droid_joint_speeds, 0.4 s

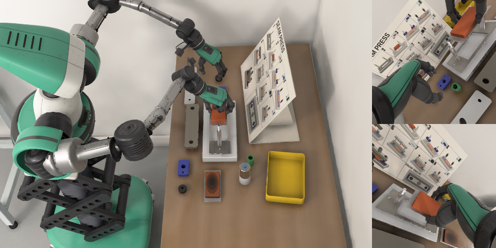R joints 114 1 -104 77 -114 74 -97, 584 108 949, 5 -3 -100, 100 -3 5, 47, tips 15 15 124, 24 77 125, 6 77 125, -10 43 56, -22 42 51. L joints -36 111 37 104 97 -39 7, 554 317 922, 0 0 -100, -93 37 0, 56, tips 15 -11 124, 24 -83 126, 7 -82 126, -10 -41 66, -21 -39 59. Torso joints 206. Base. Camera 627 -962 2227, -10 61 -78, 99 5 -9

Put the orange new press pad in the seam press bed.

[-0.27, -0.09, -0.21, -0.07, -0.25, -0.24, 0.16, 0.67, 0.000, 0.000, 0.000, 0.000, 0.000, 0.000, 0.000, 0.000, 0.000, 0.000, 0.000, 0.000, 0.000, 0.000, 0.000, 0.00, -0.01, 0.00, 0.00, 0.00, 0.00, 0.00, 0.41, 0.000, 0.000, 0.000, 0.000, 0.000, 0.000, 0.000, 0.000, 0.000, 0.000, 0.000, 0.000, 0.000, 0.000, 0.000, 0.000, 0.000, 0.000, 0.000]
